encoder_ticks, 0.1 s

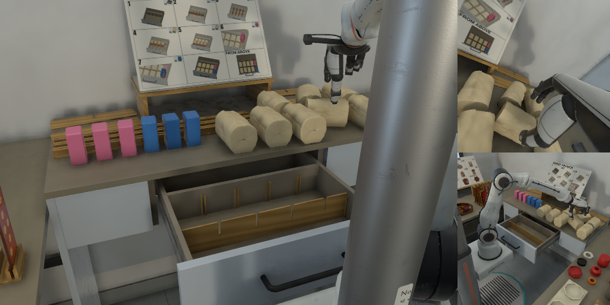R joints 28 12 101 -4 16 -4, 693 -313 254, 24 -13 -96, 85 -45 27, 87, tips 21 12 177, 33 120 178, 9 120 178, -14 57 94, -30 56 84. Torso joints 390. Base. Camera -231 335 583, 85 -30 -44, -34 -94 -1
2367,2186,3195,2000,2233,1998,87,21,12,177,33,120,178,9,120,178,-14,57,94,-30,56,84,390,0,0,2048

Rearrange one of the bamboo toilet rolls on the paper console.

2367,2188,3195,2002,2232,1997,86,21,13,177,33,120,178,9,120,178,-14,57,93,-30,55,84,390,0,0,2048
